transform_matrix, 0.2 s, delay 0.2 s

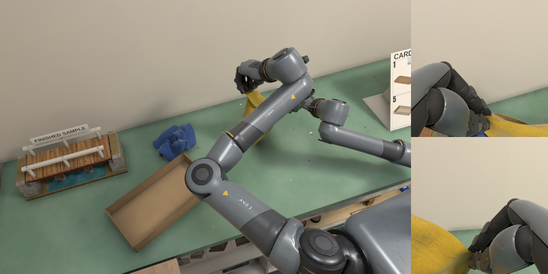R 635 -69 150, 42 47 -77, 86 -48 17, 0, tips 16 39 124, 24 52 125, 6 50 125, -13 48 121. L 631 83 320, 17 6 -98, -93 -31 -18, 0, tips 16 -40 124, 24 -52 125, 6 -48 125, -13 -47 121. Camera -50 464 1027, 60 -19 -77, -38 -92 -7
right matrix: 0.295 0.858 0.421 0.635 0.736 -0.485 0.473 -0.069 0.610 0.170 -0.774 0.150; gripper: 0.000; thumb: 0.016 0.039 0.124; index: 0.024 0.052 0.125; middle: 0.006 0.050 0.125; ring: -0.013 0.048 0.121
left matrix: 0.315 -0.933 0.173 0.631 -0.949 -0.308 0.065 0.083 -0.007 -0.184 -0.983 0.320; gripper: 0.000; thumb: 0.016 -0.040 0.124; index: 0.024 -0.052 0.125; middle: 0.006 -0.048 0.125; ring: -0.013 -0.047 0.121

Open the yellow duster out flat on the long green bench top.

right matrix: 0.196 0.934 0.298 0.654 0.879 -0.302 0.369 -0.104 0.435 0.190 -0.880 0.185; thumb: 0.018 0.058 0.117; index: 0.023 0.040 0.120; middle: 0.006 0.043 0.122
left matrix: 0.259 -0.954 0.150 0.641 -0.966 -0.255 0.049 0.084 -0.008 -0.158 -0.987 0.308; thumb: 0.019 -0.058 0.117; index: 0.023 -0.040 0.121; middle: 0.006 -0.043 0.122; ring: -0.012 -0.047 0.120
